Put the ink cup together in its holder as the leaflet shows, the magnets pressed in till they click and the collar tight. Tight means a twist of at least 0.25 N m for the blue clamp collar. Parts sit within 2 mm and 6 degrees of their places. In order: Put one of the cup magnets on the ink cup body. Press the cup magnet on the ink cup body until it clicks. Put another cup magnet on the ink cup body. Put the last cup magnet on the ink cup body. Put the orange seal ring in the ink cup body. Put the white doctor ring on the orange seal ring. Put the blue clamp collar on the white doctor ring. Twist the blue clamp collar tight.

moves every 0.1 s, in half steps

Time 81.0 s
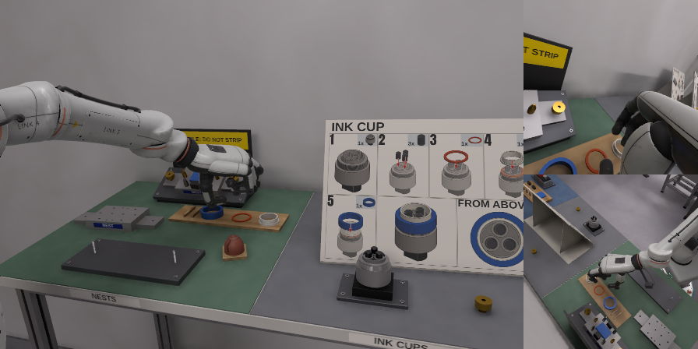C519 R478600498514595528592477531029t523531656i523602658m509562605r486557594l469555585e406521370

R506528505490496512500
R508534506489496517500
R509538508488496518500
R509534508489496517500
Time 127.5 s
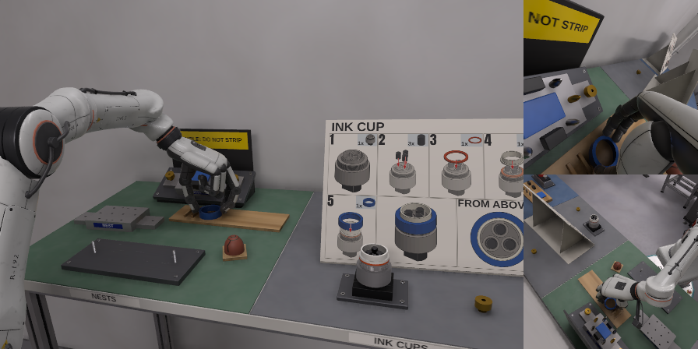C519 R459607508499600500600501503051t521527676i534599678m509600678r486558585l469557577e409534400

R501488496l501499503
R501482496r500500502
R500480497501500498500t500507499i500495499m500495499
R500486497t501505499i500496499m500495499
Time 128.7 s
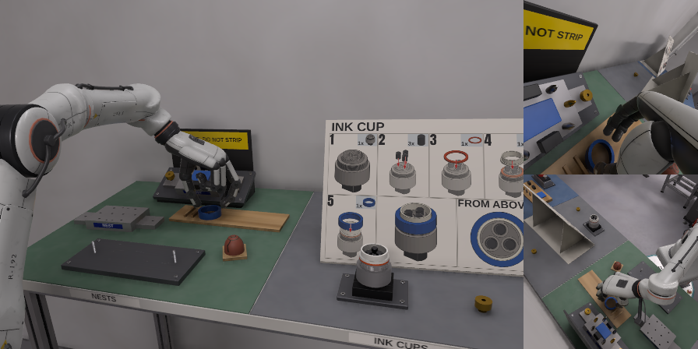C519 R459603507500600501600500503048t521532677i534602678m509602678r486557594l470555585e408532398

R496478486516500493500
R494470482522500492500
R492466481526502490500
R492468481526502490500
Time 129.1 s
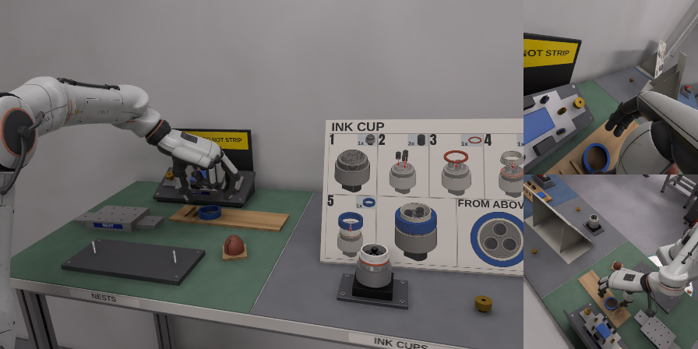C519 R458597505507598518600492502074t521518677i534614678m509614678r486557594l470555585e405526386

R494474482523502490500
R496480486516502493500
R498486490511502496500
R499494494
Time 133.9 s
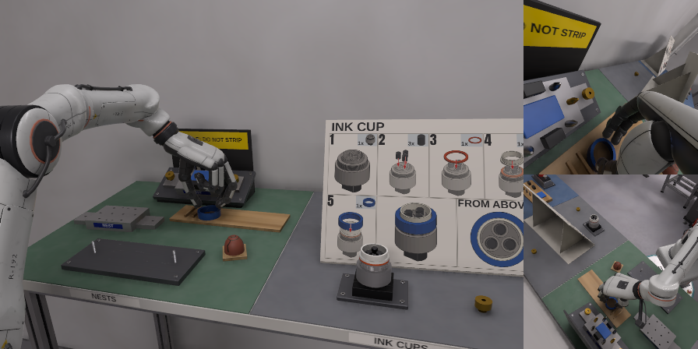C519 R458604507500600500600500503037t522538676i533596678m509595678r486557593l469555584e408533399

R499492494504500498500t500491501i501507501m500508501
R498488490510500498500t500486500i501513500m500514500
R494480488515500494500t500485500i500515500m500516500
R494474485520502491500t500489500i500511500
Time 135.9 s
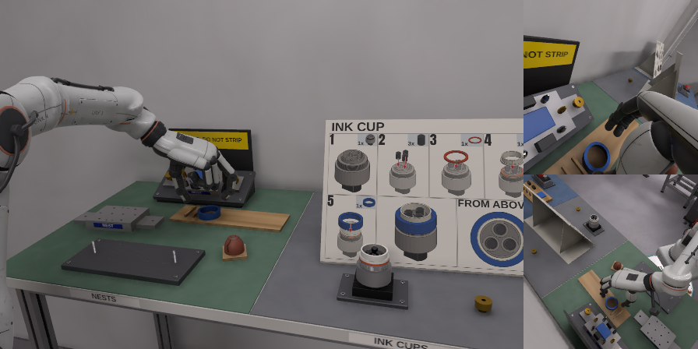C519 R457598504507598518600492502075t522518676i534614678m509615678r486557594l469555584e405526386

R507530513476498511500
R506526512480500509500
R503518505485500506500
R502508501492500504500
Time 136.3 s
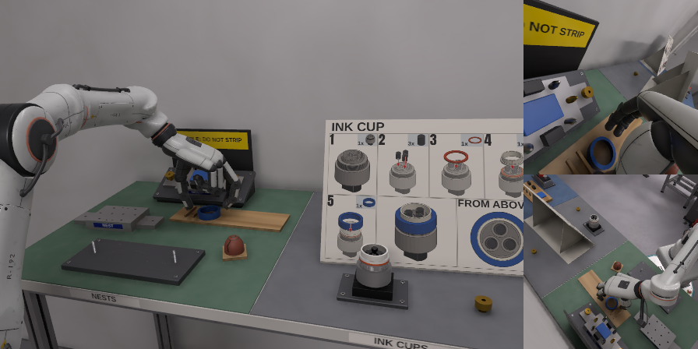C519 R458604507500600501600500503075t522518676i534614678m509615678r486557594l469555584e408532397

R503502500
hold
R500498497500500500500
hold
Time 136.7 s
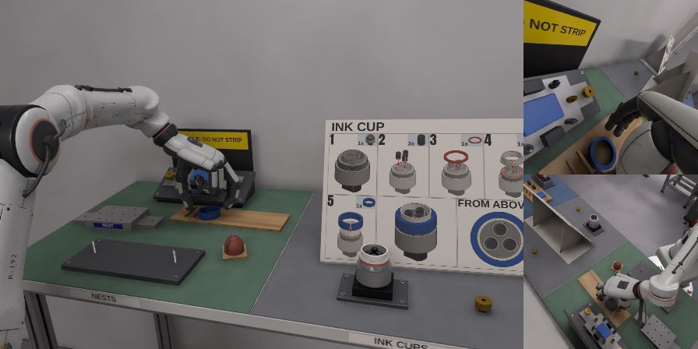C519 R458605507500600500600500503075t522518676i534614678m509615678r486557594l469555584e408533399

hold
R500508497t500505500i500497500m500497500
R500516497t500510500i500491500m500491500
R500520497t500513500i500488500m500488500
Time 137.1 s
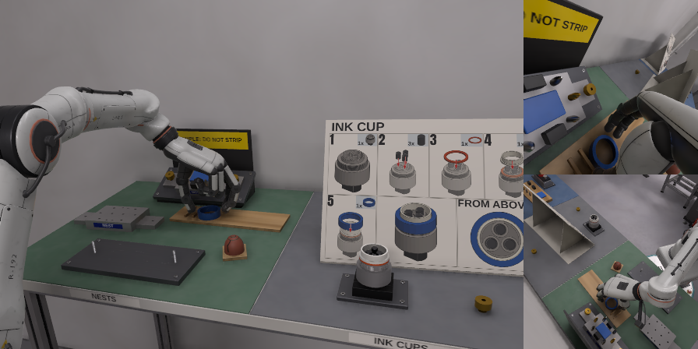C519 R458607507500600500600500503061t522525677i534608678m509608678r486557594l469555584e408533399

R500516497t500511500i500487500m500488500
R500510497t499500500i500499500m500499500
Rt501511498i499497499m500496498r500500497l501501498
R500508497498500499500t502523495i498491497m500491496r500500496l501501496
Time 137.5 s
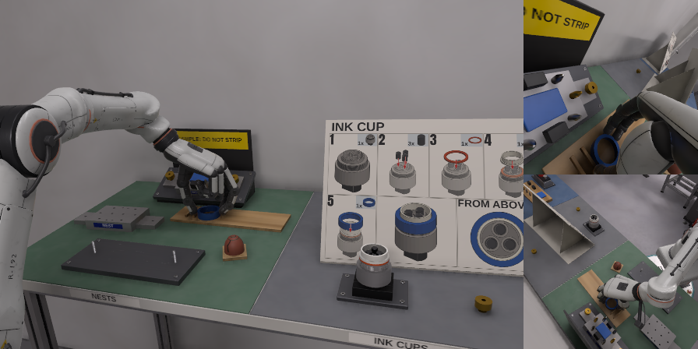C519 R457608507499600500600501503053t521529676i534603678m509604678r486557592l470556583e408533399

Rt503529493i498487497m499487495r500500496
R503508497r500500496l501501496
Rt502530493i499485497m500485496r500500496l501501497
Rt502530493r500501496l501501497
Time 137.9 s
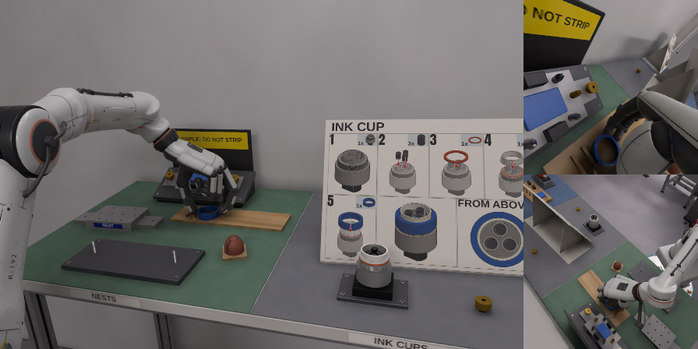C519 R457608507499600500600501503051t522530676i534601678m508603677r486557587l470557578e408533399

Rr500501496l500501497
Ri498486497r499501496l500501497
hold
R503502497r499501497l500501497
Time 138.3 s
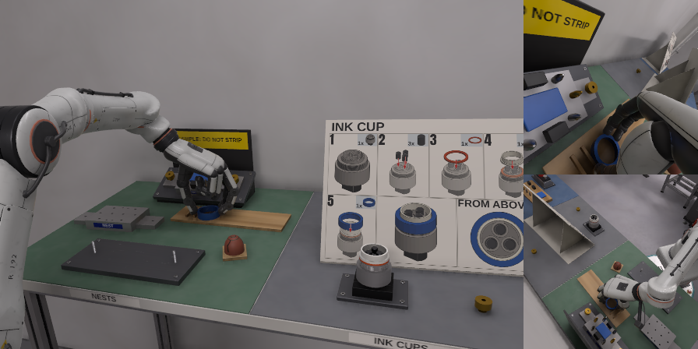C519 R457608507499600500600501503051t522530676i534601678m509602677r486558583l470558575e408533399

R503498497
R503490497r500502498l500501498
R500484497
R500480497
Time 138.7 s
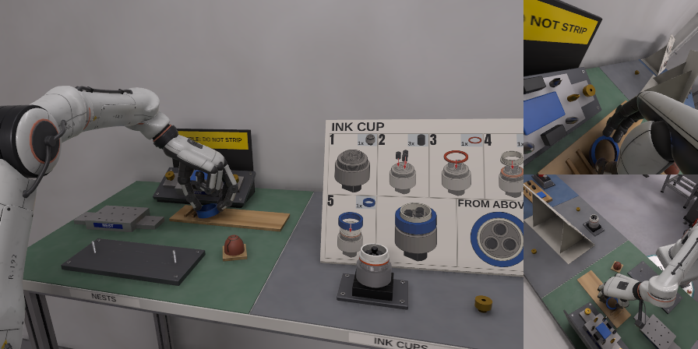C519 R458606507500600500600500503039t522538675i534597677m509598676r486560580l469560572e408533399

R500486497t502524494i498487498m500487497r500502499
R501486498t502523494i498488498m500488497
R500492497t502521495i498489498m500489498
Rt501517496i499492498m500492498
Rt501513497i499494499m500494499
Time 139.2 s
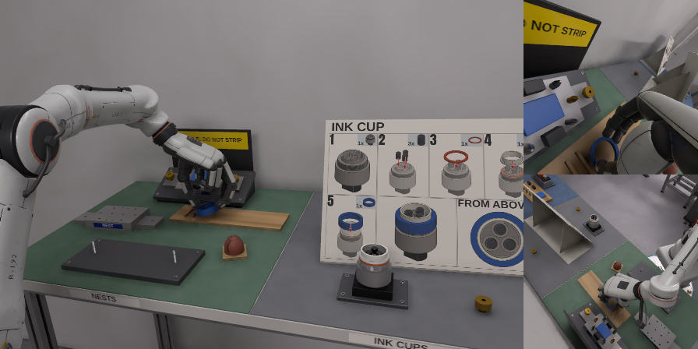C519 R458604507500600500600500503038t521536676i534596677m509597677r486561579l469560572e408533399

R501494496500498500500t501508498i499497499m500497499
R503488493500496500500t501506499i499498500
R509480489500492500500t500505499m500498499
R515468481500484500500m500498500
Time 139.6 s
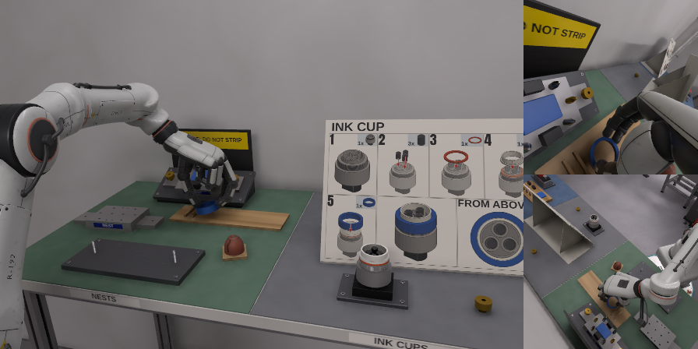C519 R458603506500600499600500505040t522536676i533597678m509597677r486561579l469560572e408532397

R521456471500476500500t500505499i500498499
R528450459501470498500t500504499
R533452450500466497500
R537458445498464496500t500505499
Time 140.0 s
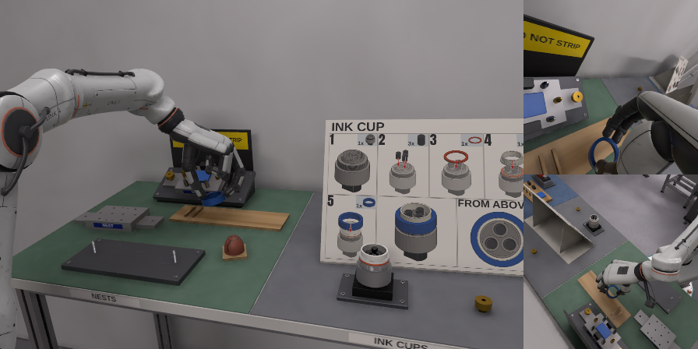C519 R464593498501600499596499528040t522535676i534597677m509597677r486561579l469560572e408526384

R539466442498466496500t501506499i499497500m500497499
R540472438501466496500t501507499
R541476433501466496500
R542480429501464493500
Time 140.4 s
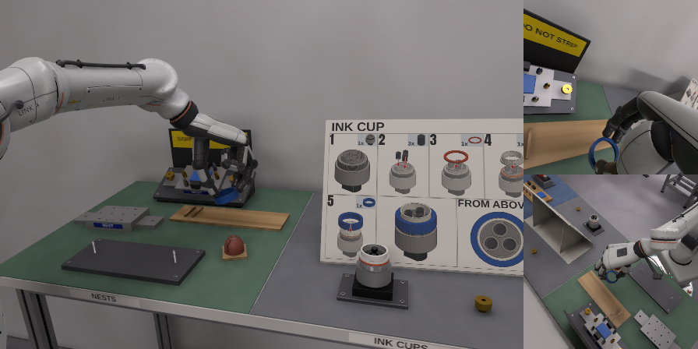C519 R473587485505600499585497553040t522536676i533597678m509597677r486561579l469560572e407521368

R544486430501466493500t500506499i500498499m500498499
R545490429501466493500t500505499
R546494427499466494500t500504499m500499500
R546494427499468494500t500505499m500498500
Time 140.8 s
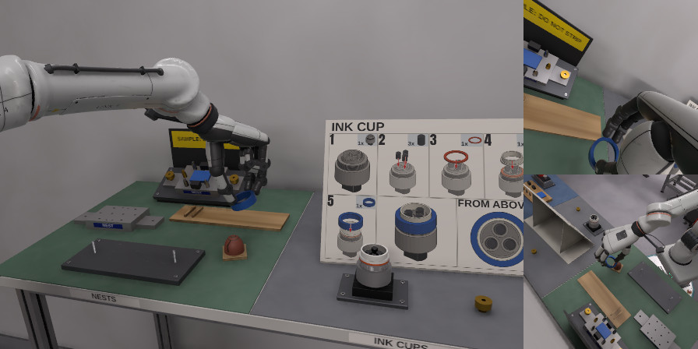C519 R483585470510599501566493574040t522535676i534597678m509597677r486561579l469560572e402519355

R544496430501470496500t500507499i499497500
R546498431501470496500m500497499
R544498433501470496500
R546500434501468496500t501506499i500498499
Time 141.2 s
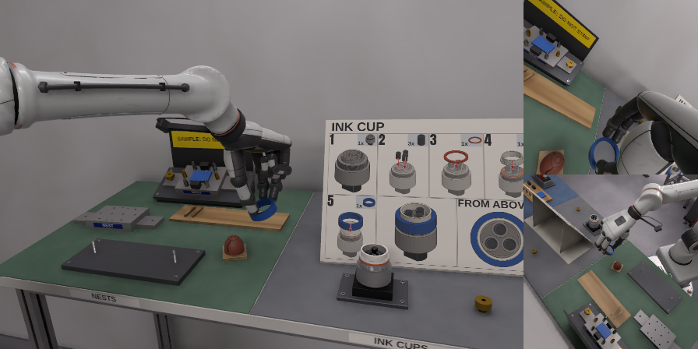C519 R493585456513599505547490588040t521536676i533597678m509597677r486561579l469560572e399519351

R547498435500468497500t501504499m500498500
R553498435500468500500t501503499i500499499m500499500
R556498435500466500500r499500500
R560500433499464502500t500505499i500498500
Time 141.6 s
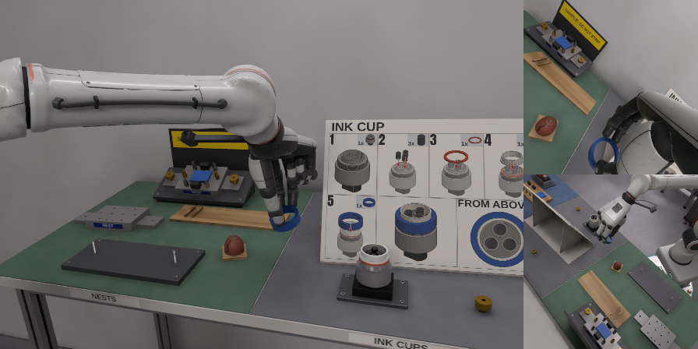C519 R505584442513599510523488596040t522535676i534597677m509597677r486561579l469560572e403519353

R563498435497464503500t500508499i499497500m500497499
R565498442493466505500i499496499
R570496446492466506500
R570496452491466508500t501506498i500497499
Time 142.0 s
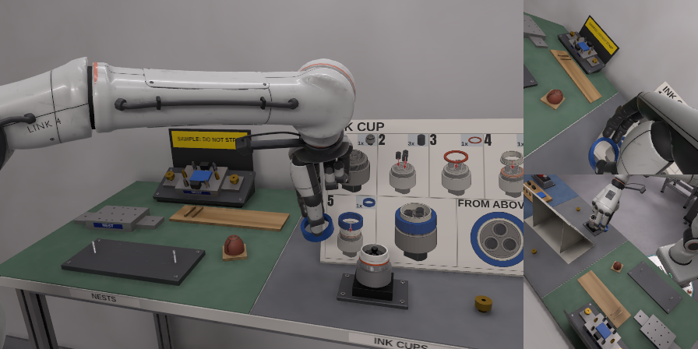C519 R519583429509599511497489599040t521535676i533596677m509597677r485561580l469560572e421522358

R571498457488468508500t501506499i500498500m500498500
R570500461487468507500t501505499
R565506465487470507500t501507499
R555512470487474507500t500506499
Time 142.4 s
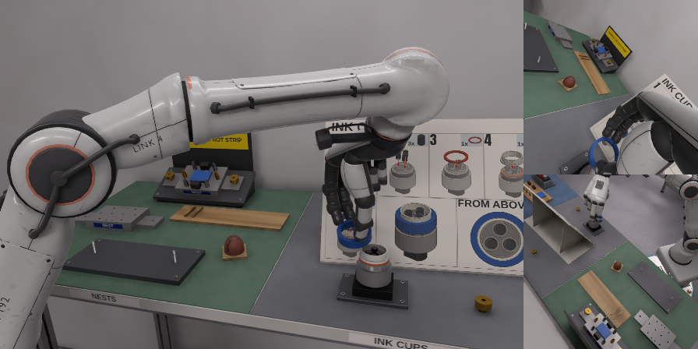C519 R532582421504600506476495597040t521535676i534597678m509597678r485561580l469560572e446533363

R545520477488480506500t500505499
R530522486492488504500i500498499m500498499
R513518493495494503500t501504499
R504512498
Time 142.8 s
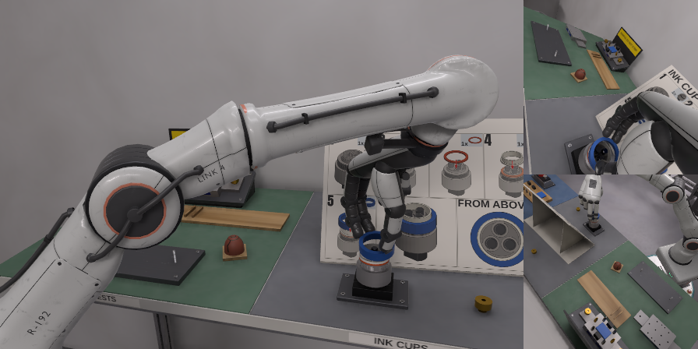C519 R541586417500600501463499593040t521535676i534597677m509597677r485561580l469560572e459543365

R500506500497498500500t501505499i499498500
Rt500507499i499497500m500497500
R497500500498500499500t500509498m500496499
hold
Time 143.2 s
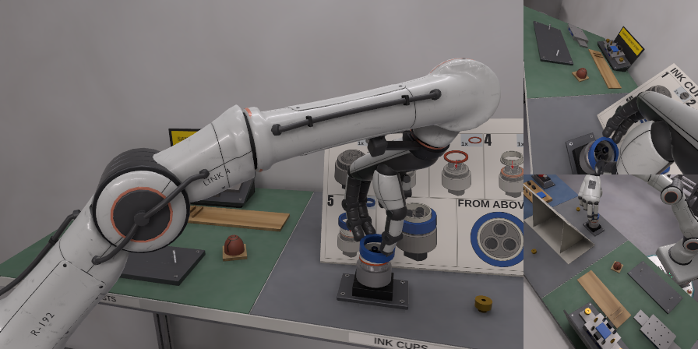C519 R541587417500600500462500593040t522535676i533597678m509597677r485561580l469560572e460544365

Rt501508498m500497499
R498498499t501506499m500498499
R498500499i500498499
R497506500t500506499
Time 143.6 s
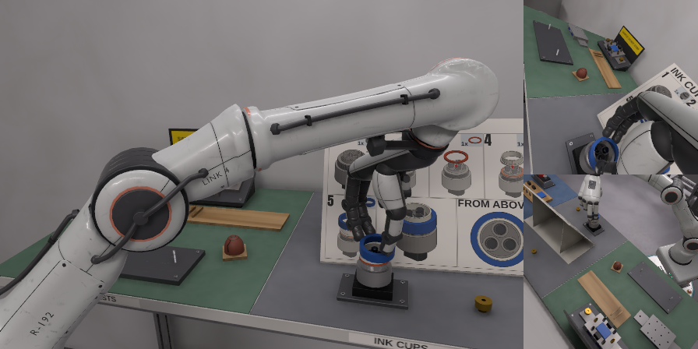C519 R541587417500600500462500593040t522535676i534596678m509597677r485561580l469560572e460544365

R497510500501502498500
R497508500t500508499i499497500m500497500
R498504499t501509498
R497500500i499496499m500496499
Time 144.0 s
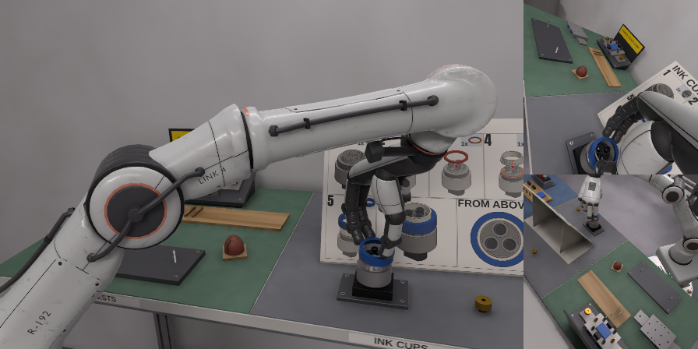C519 R541589417500600500463500593040t521536676i533597678m509598677r485561580l469560572e459543365

R496504499500502500500t501510498i499494499m500494499
R496504499500516500500t501508499
R498500499500530500500i500495500m500495499
R498500499501536498500i500497499m500496499
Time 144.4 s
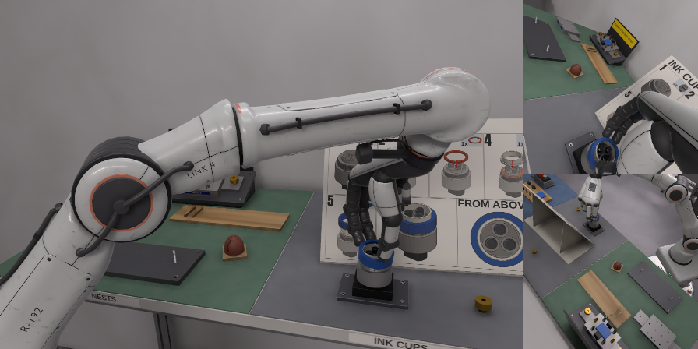C519 R541590417499600500474500597040t521535677i534595678m509596677r485561580l469560572e455539364

R497500497500538497500t501506499i500498500m500498500
R498500496500538497500t501504499i500499500r500499501l501499501
R500500497501538498500t501503500m500499500r500499503l501498503
R500500497501538498500t501501500r500498504l501498504
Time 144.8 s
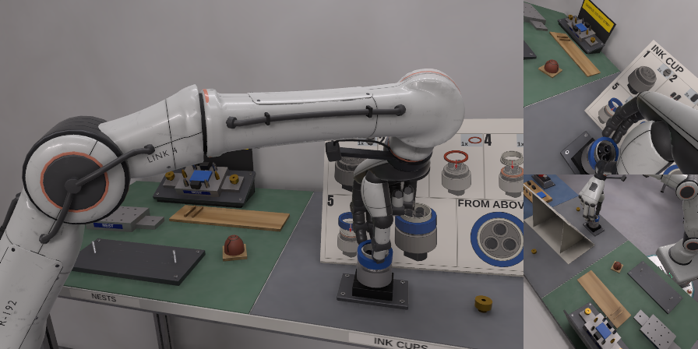C519 R541591417499600500502500600040t521535677i534596678m509597678r485560581l469558573e445532362

R500500497500536497500i499499500r500499505l501499504
R500500500500536497500t501500500r500499505l501499504
R499500502500538497500t500501500i499501500m500499500r500498508l501498507
R497500500500538497500m501500500
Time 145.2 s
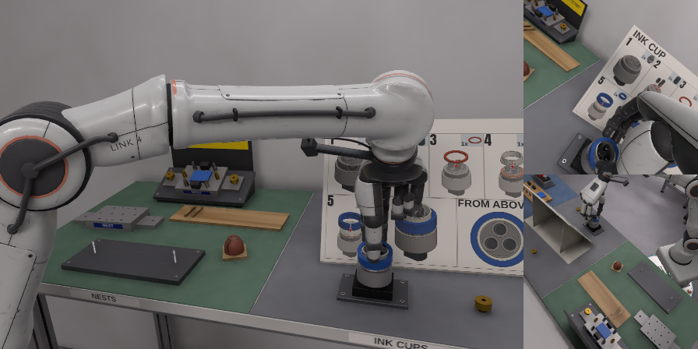C519 R541591418499600500530500596041t521535677i533597678m509597678r486558589l470556580e436527360

R498498499500490500500m500499500r500499504
Rt500501500m500499500r500500502l500500502
hold
Rr500500501
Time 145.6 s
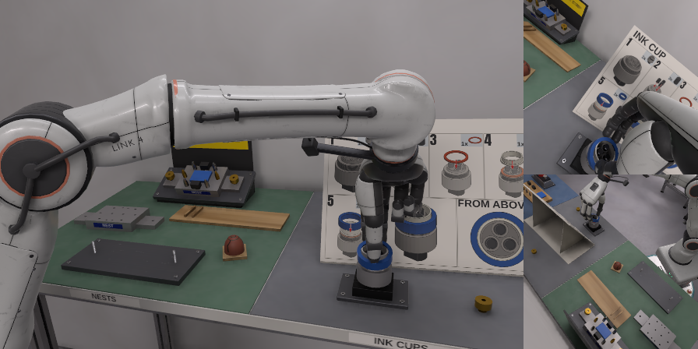C519 R541591418499600500525500597041t522535677i533597678m509598678r486557593l469555584e438528361

hold
hold
hold
hold
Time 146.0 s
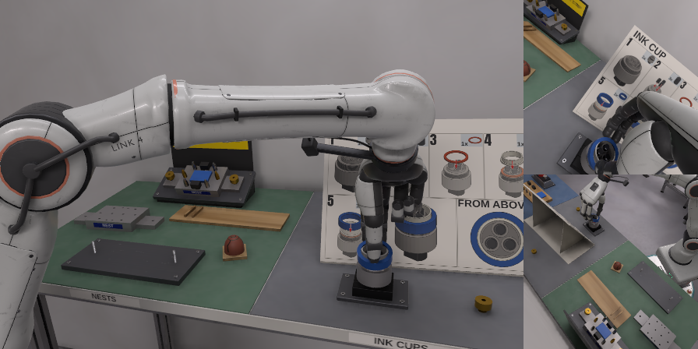C519 R541591417499600500525500597041t521535677i533597678m509598678r486557594l469555585e438528361

hold
hold
Rm499499499
Rt499501499
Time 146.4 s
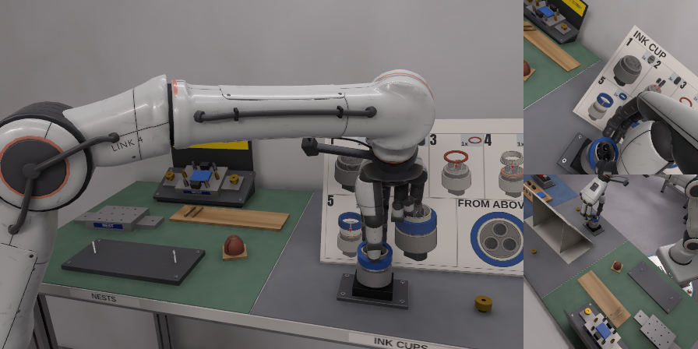C519 R541591417499600500525500597041t521535677i533597678m509598678r486557594l469555585e438528361

hold
Rm500499500
hold
Rt500502500i501500500
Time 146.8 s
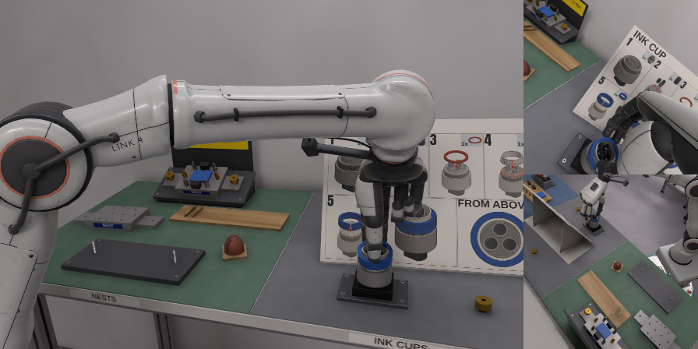C519 R541591418499600500525500597041t521535676i533597678m508598678r486557594l469555585e438528361

hold
Rm501498500
hold
Rt500501501
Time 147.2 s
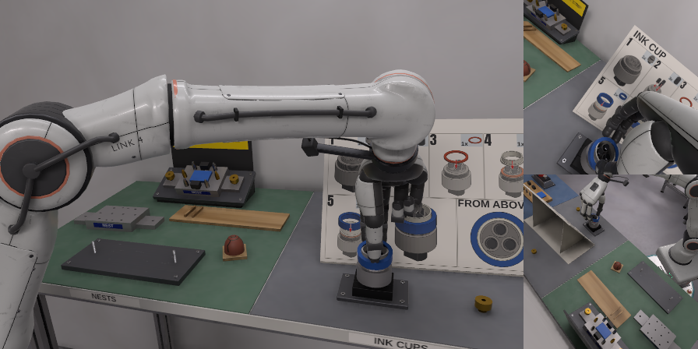C519 R541591417499600500525500597040t521536676i534598678m509597678r486557594l469555585e438528361

hold
Rt501502500
hold
Rt501501500m500499500
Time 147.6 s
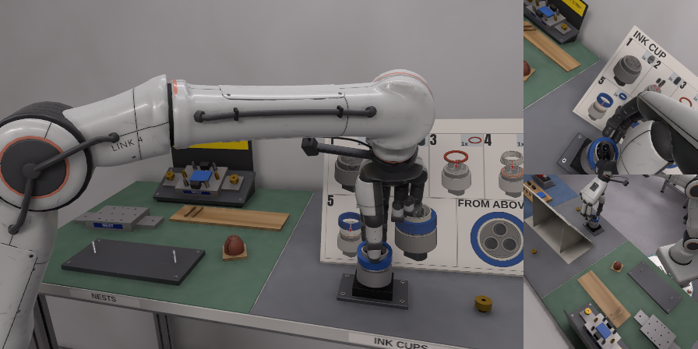C519 R541591417499600500525500597040t521536677i534598678m509597678r486557594l469555585e438528361

Rt500494500i499506500m500506500
R498498499t500486500i499512500m499513499
Rt500481499i500515500m499518499
Rt500488500m500511500
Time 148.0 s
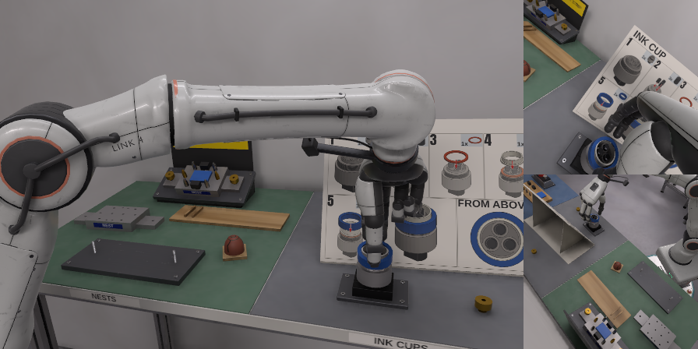C519 R541591417499600500525500597071t521520677i534612678m509613677r486557594l469555585e438528361

Rt500496500
hold
Rm500499500
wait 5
R497498497504500498500
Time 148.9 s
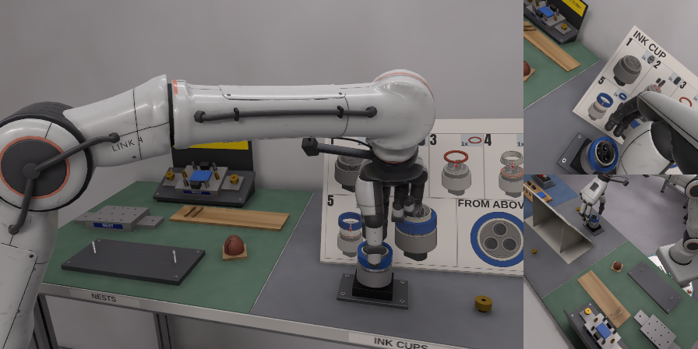C519 R541591417499600500525500597074t521518677i534614678m509614678r486557594l469555585e438528361

R497500497505500497500
R497502495507500495500
R497506495509500495500
R497508495513500493500
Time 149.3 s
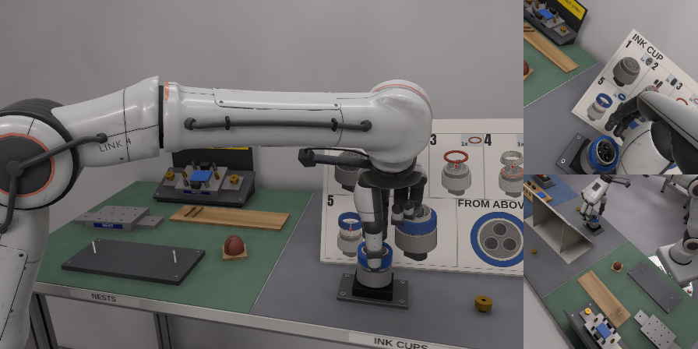C519 R541592417503600506525493597074t521518677i534614678m509614678r486557594l469555585e435527359

R495508493515500491500
R495508493515500491500
R495508493515500491500
R495508493512500492500
